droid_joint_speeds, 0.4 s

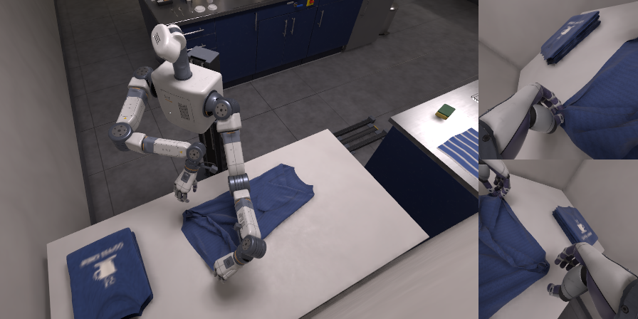R joints 84 -18 -95 91 50 -102 112, 402 213 142, 0 0 -100, 100 -9 0, 42, tips 15 18 125, 21 76 126, 4 76 125, -13 76 122, -28 78 109. L joints 37 27 28 63 43 -95 -68, 595 491 62, 7 -6 -100, -77 63 -9, 0, tips 16 -43 122, 21 -58 124, 4 -57 124, -13 -54 122, -27 -56 109. Torso joints 691. Base. Camera 790 669 1183, -52 -27 -81, -47 88 0

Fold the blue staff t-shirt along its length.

[0.00, 0.00, 0.01, 0.00, 0.00, 0.00, 0.00, 0.56, 0.000, 0.000, 0.000, 0.000, 0.000, 0.000, 0.000, 0.000, 0.000, 0.000, 0.000, 0.000, 0.000, 0.000, 0.000, 0.20, 0.00, 0.05, -0.08, -0.09, 0.07, 0.14, 1.00, 0.000, 0.000, 0.000, 0.000, 0.000, 0.000, 0.000, 0.000, 0.000, 0.000, 0.000, 0.000, 0.000, 0.000, 0.000, -0.003, 0.000, 0.000, 0.000]
